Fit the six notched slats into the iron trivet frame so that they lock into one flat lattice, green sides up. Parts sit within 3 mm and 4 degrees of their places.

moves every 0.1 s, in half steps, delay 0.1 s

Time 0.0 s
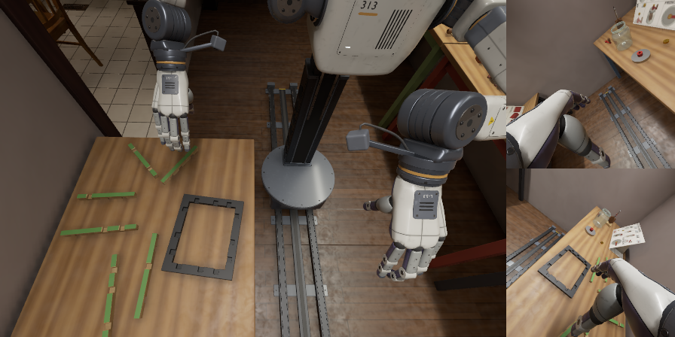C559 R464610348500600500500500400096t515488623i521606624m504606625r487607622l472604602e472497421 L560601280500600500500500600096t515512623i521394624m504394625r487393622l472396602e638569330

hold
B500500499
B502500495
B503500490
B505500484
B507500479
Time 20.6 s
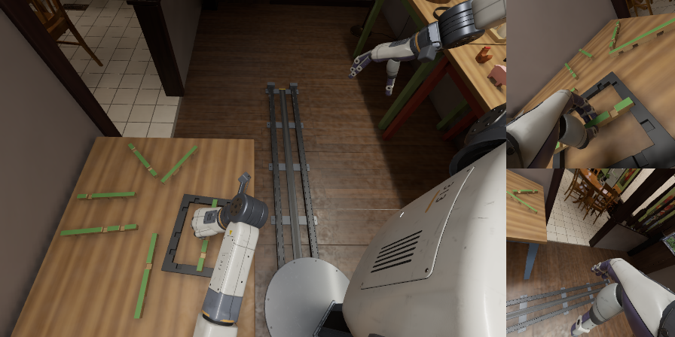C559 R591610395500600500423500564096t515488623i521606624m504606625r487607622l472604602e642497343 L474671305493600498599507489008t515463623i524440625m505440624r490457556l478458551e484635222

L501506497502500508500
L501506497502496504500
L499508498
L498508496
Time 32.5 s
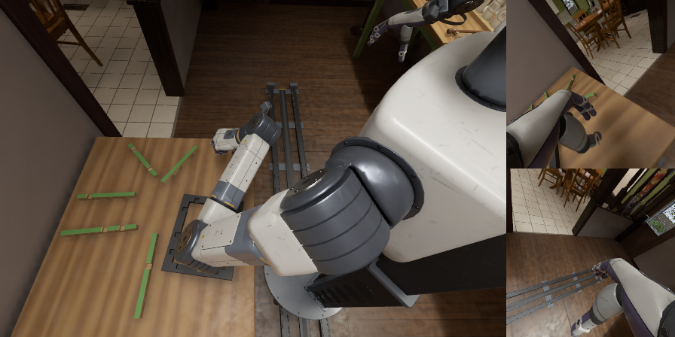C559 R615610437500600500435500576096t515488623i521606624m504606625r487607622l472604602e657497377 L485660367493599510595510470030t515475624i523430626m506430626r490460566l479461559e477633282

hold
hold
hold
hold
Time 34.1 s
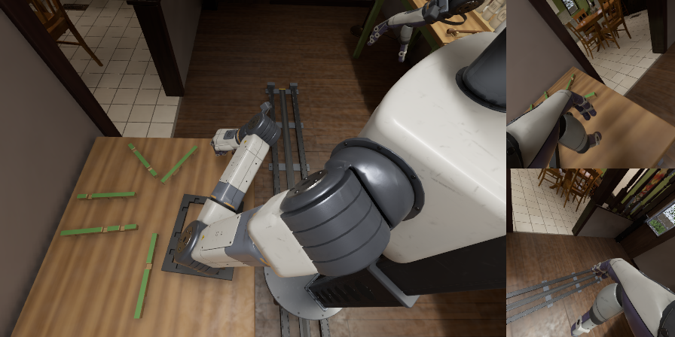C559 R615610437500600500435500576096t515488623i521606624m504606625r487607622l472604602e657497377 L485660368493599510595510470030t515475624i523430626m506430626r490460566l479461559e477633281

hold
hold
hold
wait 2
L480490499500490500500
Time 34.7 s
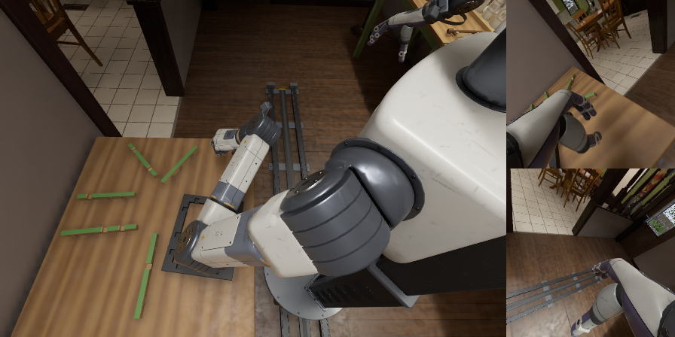C559 R615610437500600500435500576096t515488623i521606624m504606625r487607622l472604602e657497377 L485660368493599510595510470030t515475624i523430626m506430626r490460566l479461559e477633281

L456482497498480498500
L434478494498470498500
L419482491498466496500
L407488493496462496500
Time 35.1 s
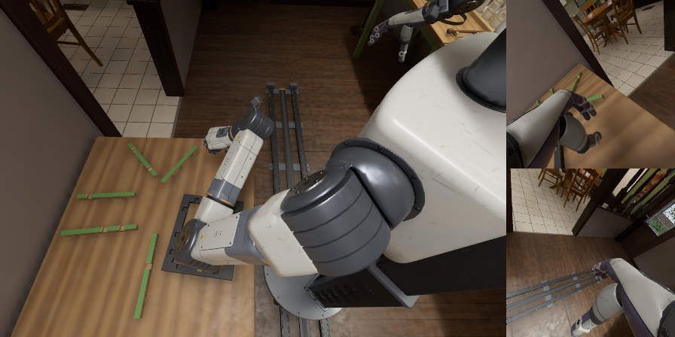C559 R615610437500600500435500576096t515488623i521606624m504606625r487607622l472604602e657497377 L475657367493599508598509484030t515475624i523430626m506431626r490460566l479461559e476632283

L402492498496460496500e483484521
L400496500498460498500e481482525
L402498500498460498500
L402502500498460496500
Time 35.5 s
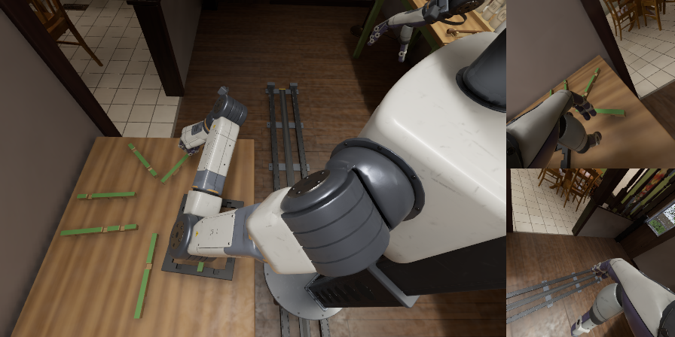C559 R615610437500600500435500576096t515488623i521606624m504606625r487607622l472604602e657497377 L455656366494600504599506511030t515475624i523430626m506431626r490460566l479461559e473629287

L404506500498460496500
L406510496498462496500
L405510492500460498500
L405514490500460498500
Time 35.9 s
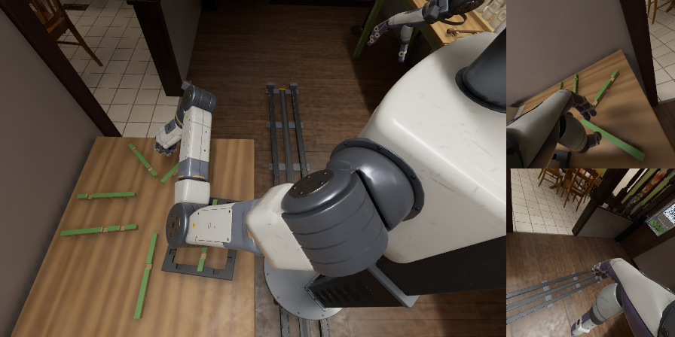C559 R615610437500600500435500576096t515488623i521606624m504606625r487607622l472604602e657497377 L436657365497600501593503538030t515475624i523430626m506431626r490460566l479461559e471626294

L405518490500462498500e484470539
L415520493500466496500e484468541
L426522494500470498500
L444522495500476498500
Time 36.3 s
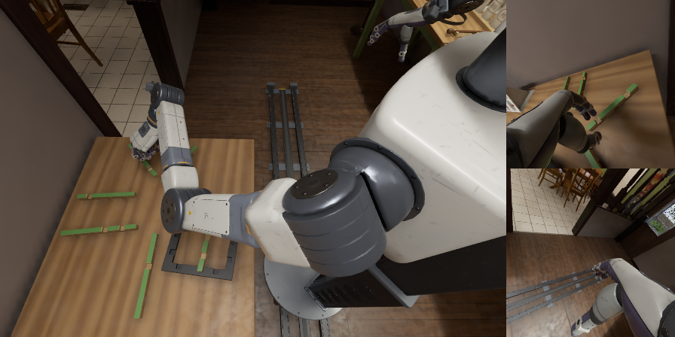C559 R615610437500600500435500576096t515488623i521606624m504606625r487607622l472604602e657497377 L418661364500600500580500560030t515475624i523430626m506431626r490460566l479461559e469620302

L460520494500482500500
L480512497500490500500
hold
L500500500
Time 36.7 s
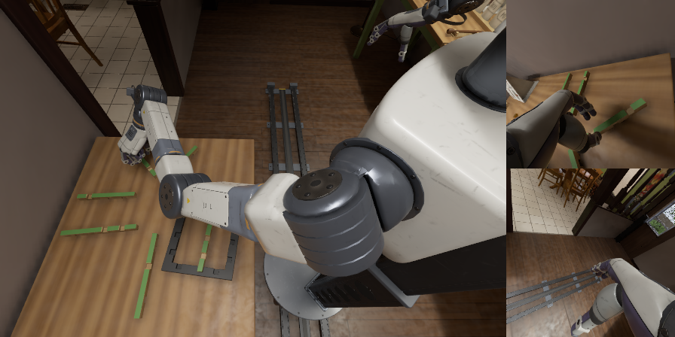C559 R615610437500600500435500576096t515488623i521606624m504606625r487607622l472604602e657497377 L411665363501600500573500569030t515475624i523430626m506431626r490460566l479461559e468617306

hold
hold
L500520500
L500538500i500502500m500501500
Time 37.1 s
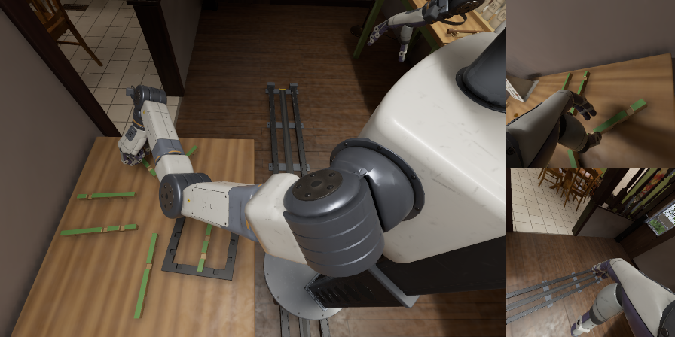C559 R615610437500600500435500576096t515488623i521606624m504606625r487607622l472604602e657497377 L411665363500600500573500569030t515475624i523430626m506431626r490460566l479461559e468617306

L502544500t500495499i500504499m500503499
L500538500t500496500i500504500m500504500
L500528498t500493499i500504499m500504499
L500518498t500498500i500504500m500504500
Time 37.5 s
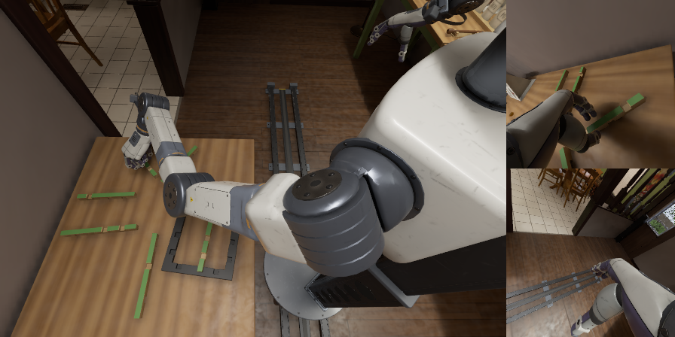C559 R615610437500600500435500576096t515488623i521606624m504606625r487607622l472604602e657497377 L411673363500600500573500569023t515472624i523434625m506434625r490460566l479461559e470619308

L500508500i500502500m500501500
L498504500t501491498i499505499m500505499r500499498l500500499
Lt500499500i500501500m500501500r500499500l501500500
Lt501490497i500506498m500506498r500500499l500500499
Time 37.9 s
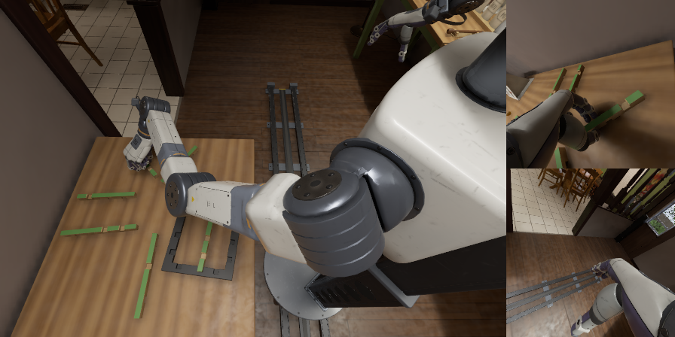C559 R615610437500600500435500576096t515488623i521606624m504606625r487607622l472604602e657497377 L411675363500600500573500569012t516466623i523439625m506438625r490460565l478461559e471619308

Lt501488496i499507498m500506497r500500497l501500497
Lt502481493i499510497m500510496
Lt502479492i498511496m500510496r500500497
Lt502478492i498512496m499511496r500500497l500500498
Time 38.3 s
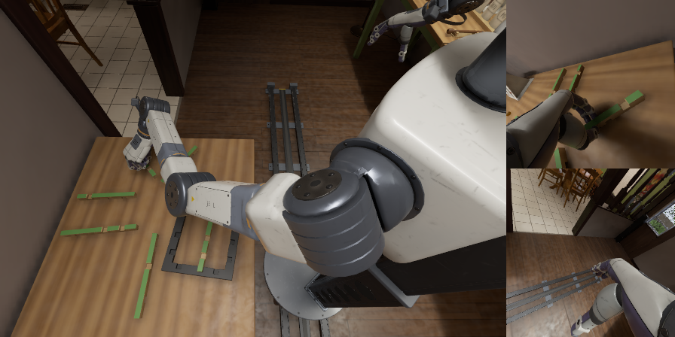C559 R615610437500600500435500576096t515488623i521606624m504606625r487607622l472604602e657497377 L411675363500600500573500569009t516464623i523440625m506440624r490460562l479461556e470619308

L502500498t502478491i498513496m499511495l500500498
L502498498m499512495r500500497l500500498
L500494500i498513495r500499497l500499498
L498486500
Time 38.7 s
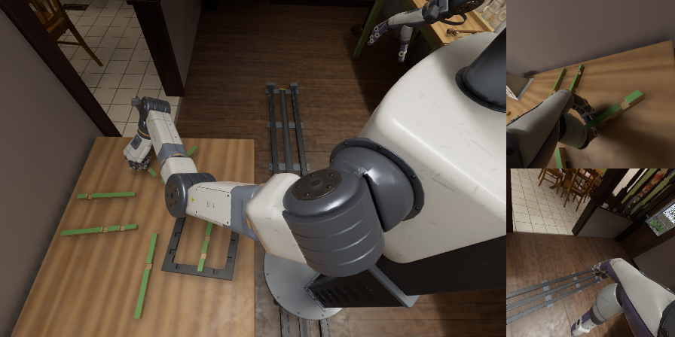C559 R615610437500600500435500576096t515488623i521606624m504606625r487607622l472604602e657497377 L411674362500600500573500569008t516464623i523441625m506440624r490460559l479460554e470619307

L498474502
L498460500t502477490r499499499l500499498
L498448500
L498456498
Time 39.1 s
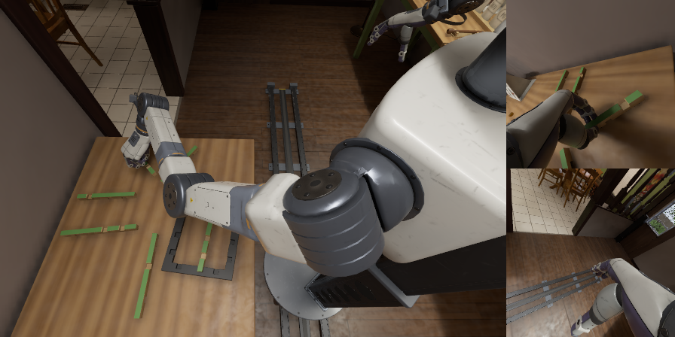C559 R615610437500600500435500576096t515488623i521606624m504606625r487607622l472604602e657497377 L411668363500600500573500569008t516464623i523441625m506441624r490458557l478459552e469618306

L498476500r500499499
hold
hold
hold
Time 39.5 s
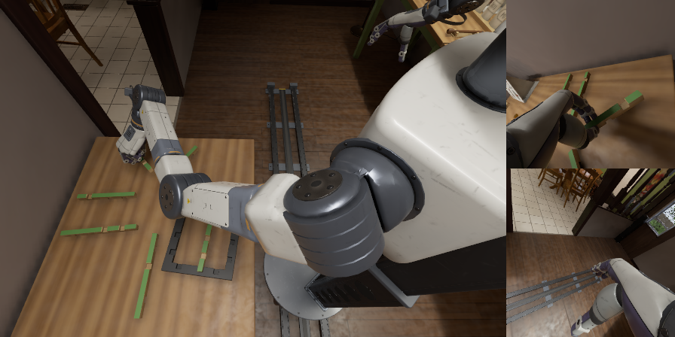C559 R615610437500600500435500576096t515488623i521606624m504606625r487607622l472604602e657497377 L410664362500600500573500569008t516464623i523441625m506441624r490458556l478459551e468617306

L500476500
L500450500
L500430500e482482493
L502428500e480478495
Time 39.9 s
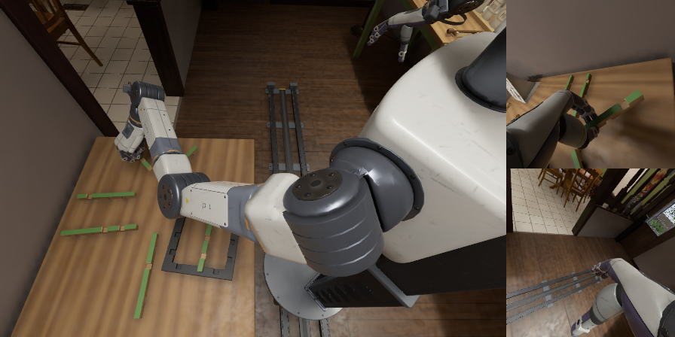C559 R615610437500600500435500576096t515488623i521606624m504606625r487607622l472604602e656497377 L410658362500600500573500569008t516464623i523441625m506441624r490457556l478459551e466616306

L502438500
L500454502500500500500
L500476502
hold
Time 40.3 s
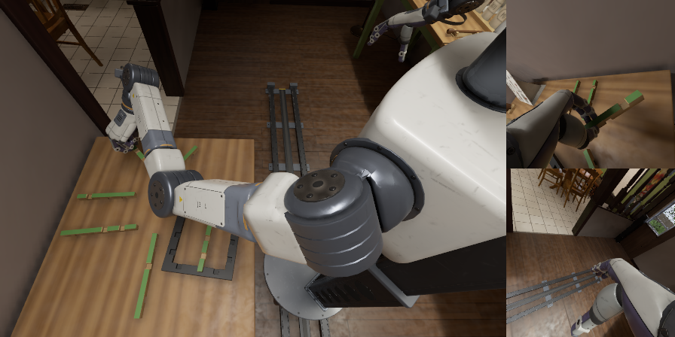C559 R615610437500600500435500576096t515488623i521606624m504606625r487607622l472604602e657497377 L411647363500600500573500569008t516464623i523441625m506441624r490457556l478459551e464613306

hold
hold
hold
L502500502502502500500
L510506503504506498500
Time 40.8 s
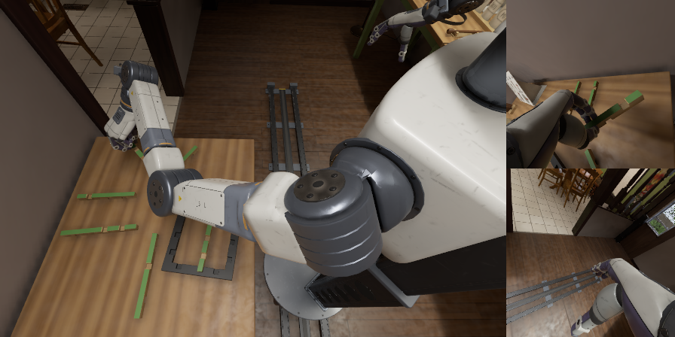C559 R615610437500600500435500576096t515488623i521606624m504606625r487607622l472604602e657497377 L411646363500600500573500568008t516464623i523441625m506441624r490457556l478459551e464613306

L522512507508514496500
L535518510512522491500e517534475
L549522513515534489500e526546468
L565528516519546483500e536556460
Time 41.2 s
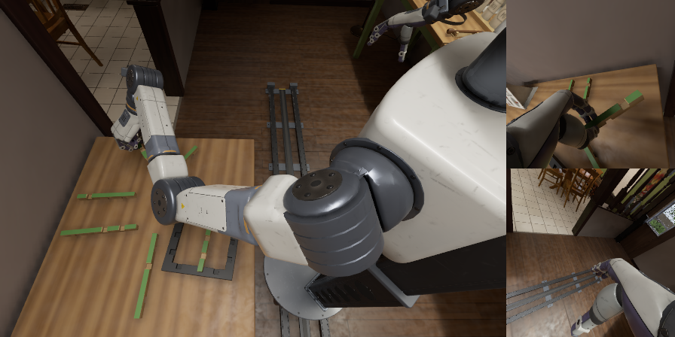C559 R615610437500600500435500576096t515488623i521606624m504606625r487607622l472604602e656497377 L418649365506600507582491556008t516464623i523441625m506441624r490457556l478459551e467619301

L579528515523560475500e545560455
L587524511522568469500e550560459
L582516503520570467500e548550469
L572510498516568467500e543538483
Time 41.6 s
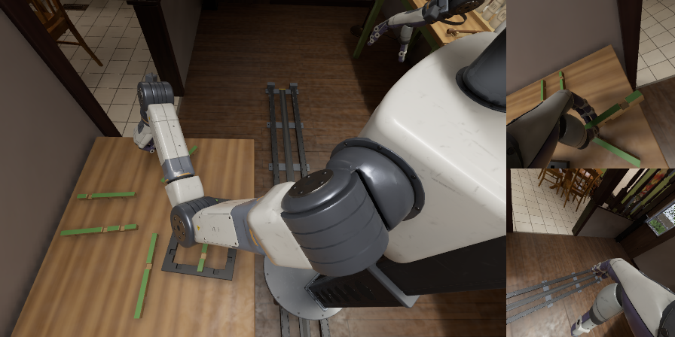C559 R615610437500600500435500576096t515488623i521606624m504606625r487607622l472604602e656497377 L435654367530594514594468513008t516464623i523441625m506441624r490457556l478459551e476630293

L562504492510562467500e536524498
L553502489506558468500e527516508
L545498485502552470500e519510513
L537496486501542476500e513504515
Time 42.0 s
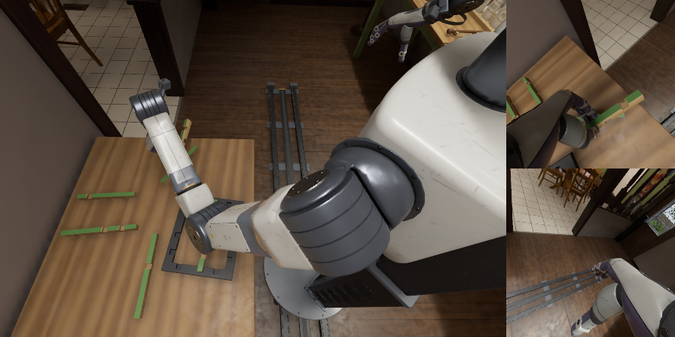C559 R615610437500600500435500576096t515488623i521606624m504606625r487607622l472604602e657497377 L447654365553585501582449475008t516464623i523441625m506441624r490457556l478459551e482634294

L527496486499532482500e507500512
L515498491499520488500e502500508
L506500496
hold
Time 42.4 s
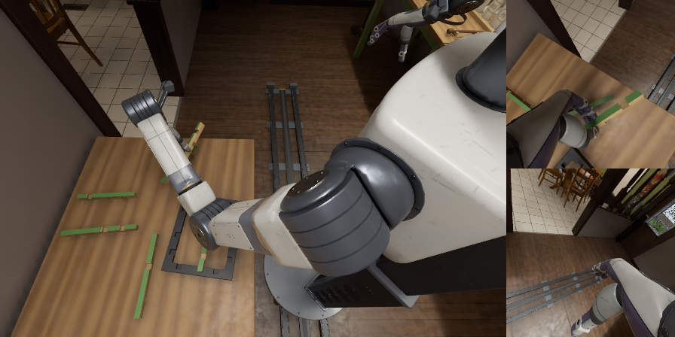C559 R615610437500600500435500576096t515488623i521606624m504606625r487607622l472604602e657497377 L451653363560580492572442463008t516464623i523441625m506441624r490457556l478459551e483634295

L500500500
hold
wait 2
L502502494500504502500
L505508486502512506500
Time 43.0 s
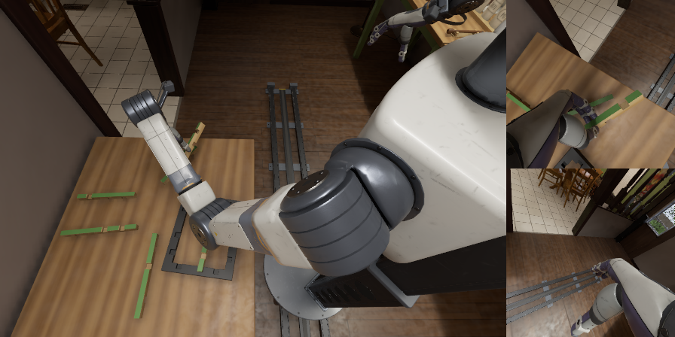C559 R615610437500600500435500576096t515488623i521606624m504606625r487607622l472604602e656497377 L451653362560579492572442463008t516464623i523441625m506441624r490457556l478459551e483634295

L510514473505522512500
L516518461507532518500e517520447
L519518449509540521500e524524432
L520516439514546525500e529524420
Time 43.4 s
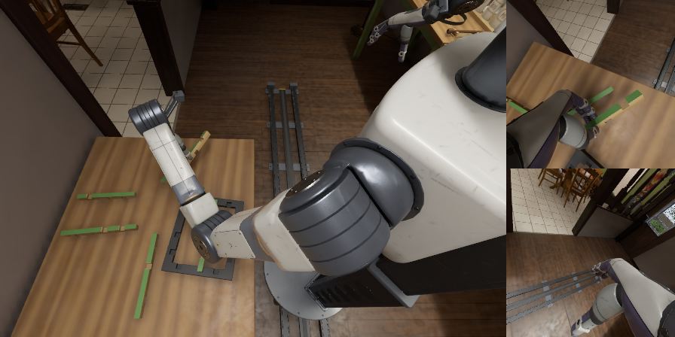C559 R615610437500600500435500576096t515488623i521606624m504606625r487607622l472604602e657497377 L453657355548586484569452445008t516464623i523441625m506441624r490457556l478459551e486638285

L522512433516550527500e534524406
L522506429520554527500e540518399
L522498427524556527500e546514395
L524490426529556524500e552508395
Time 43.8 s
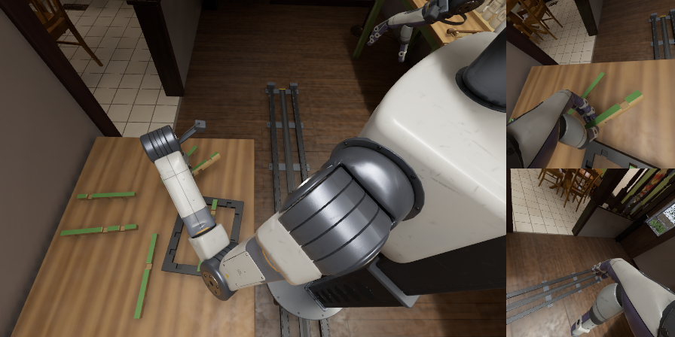C559 R615610437500600500435500576096t515488623i521606624m504606625r487607622l472604602e657497377 L457658341524596483550473418008t516464623i523441625m506441624r490457556l478459551e494642265

L524484428531556522500e556502399
L526478428533556518500e557494406
L526472434533552514500e551488417
L525468442531546510500e542484427
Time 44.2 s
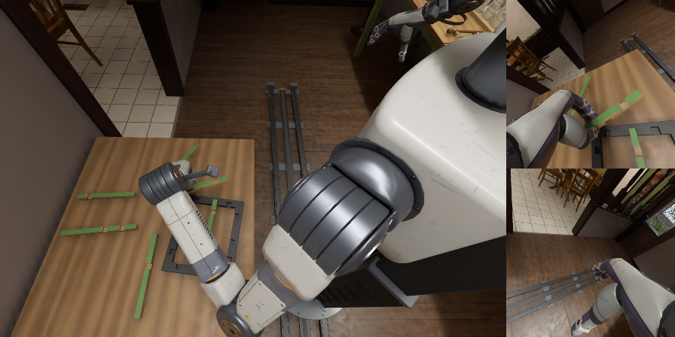C559 R615610437500600500435500576096t515488623i521606624m504606625r487607622l472604602e656497377 L461654327507600500517499401008t516464623i523441625m506441624r490457556l478459551e505641246

L523468453527540508500
L522470463522532505500
L520474473518526503500e512484461
L515478479514520501500e504484470
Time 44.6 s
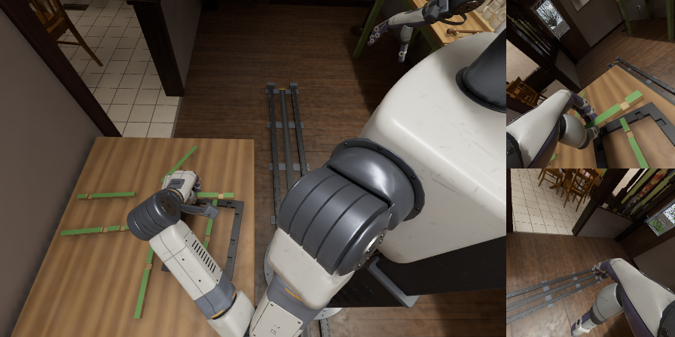C559 R615610437500600500435500576096t515488623i521606624m504606625r487607622l472604602e657497377 L466648320504599515493516401008t516464623i523441625m506441624r490457556l478459551e510638236

L511484485510514499500e501488478
L508490492506508500500
hold
Lt501478491
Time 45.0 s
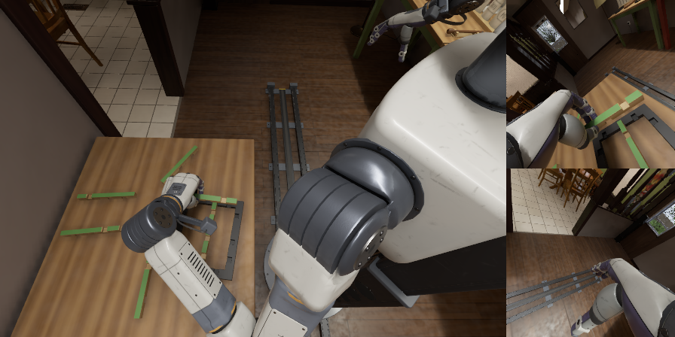C559 R615610437500600500435500576096t515488623i521606624m504606625r487607622l472604602e656497377 L467645318505598520486521403008t516464623i523441625m506441624r490457556l478459551e510636233

hold
hold
L498526500
L498554498498500500500
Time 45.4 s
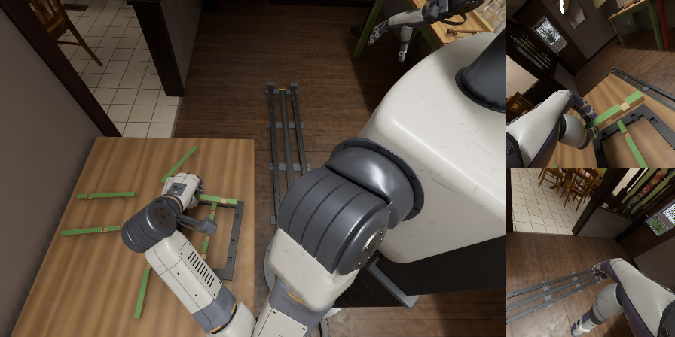C559 R615610437500600500435500576096t515488623i521606624m504606625r487607622l472604602e656497377 L467646318505598520486520403008t515464623i523441625m506441624r490457556l478459551e510636233

L500576496
L502578498
L502568500
L500550500500500500500
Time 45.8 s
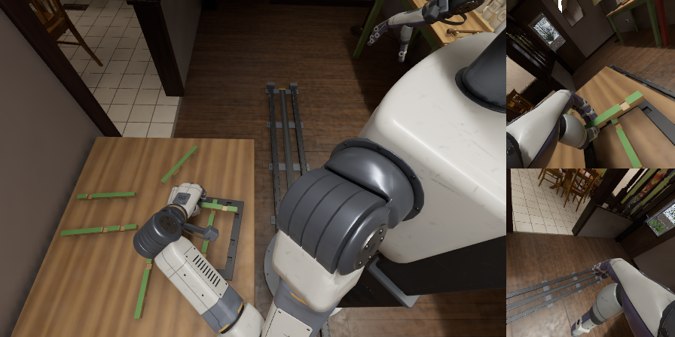C559 R615610437500600500435500576096t515488623i521606624m504606625r487607622l472604602e656497377 L467662318505598519486520403008t515464623i523441625m506441624r490457556l478459551e517637233

L500528500
hold
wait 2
L500502500
L500506500500498500500
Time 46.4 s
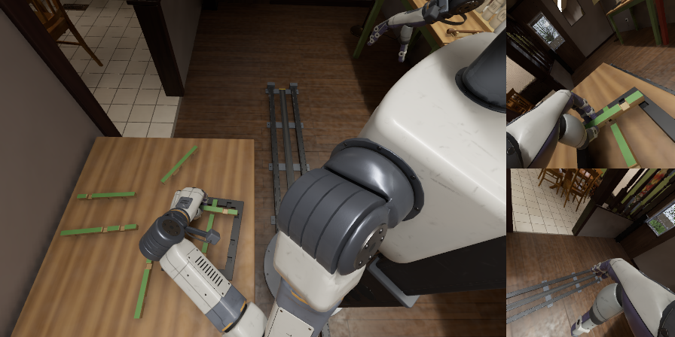C559 R615610437500600500435500576096t515488623i521606624m504606625r487607622l472604602e656497377 L467665318505598519486520403008t515464623i523441625m506441624r490457556l478459551e518638233

L500512502500496500500e513504509
L500512502
L500508502
L502506502
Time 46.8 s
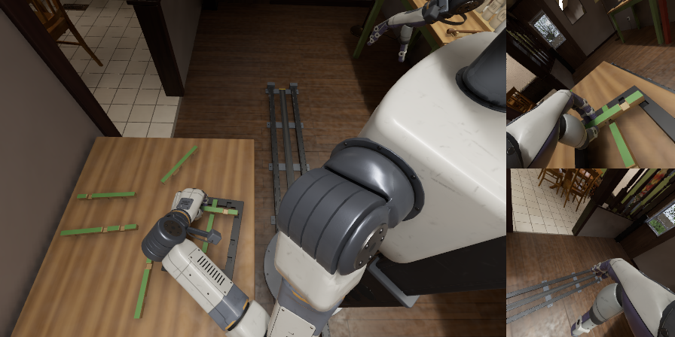C559 R615610437500600500435500576096t515488623i521606624m504606625r487607622l472604602e657497377 L467667318505598519488520403008t515464623i523441625m506441624r490457556l478459551e520638234

L504506500
L504508500
L502510500
L502510500
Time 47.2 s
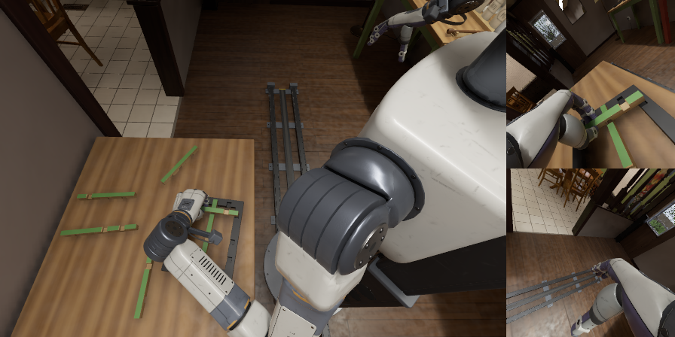C559 R615610437500600500435500576096t515488623i521606624m504606625r487607622l472604602e657497377 L468669318505598519488520403008t515464623i523441625m506441625r490457556l478459551e521638234

L500508500
L498506500
L496504500
L498504498496498500500
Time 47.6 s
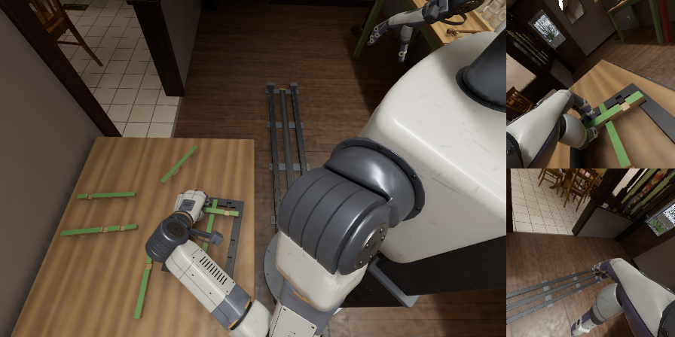C559 R615610437500600500435500576096t515488623i521606624m504606625r487607622l472604602e657497377 L468670318504598519488520403008t515464623i523441625m506441624r490457556l478459551e521638234

L500504496492498502500
L500504496486500503500
L500504496484500501500
L500502502482500501500
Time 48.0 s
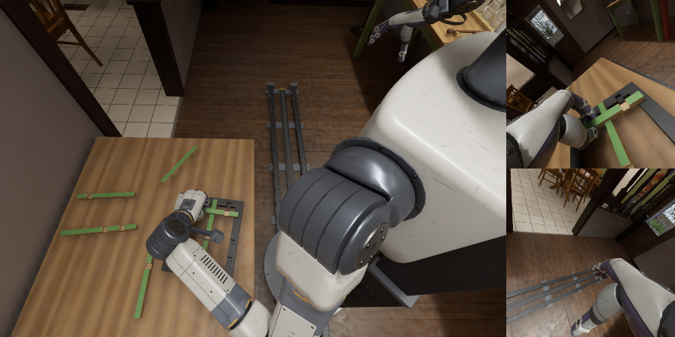C559 R615610437500600500435500576096t515488623i521606624m504606625r487607622l472604602e657497377 L468670317503599515488515402008t515464623i523441625m506441624r490457556l478459551e520638234

L500500508482500501500
L500502508488500501500
L498502506
L498504502504500502500
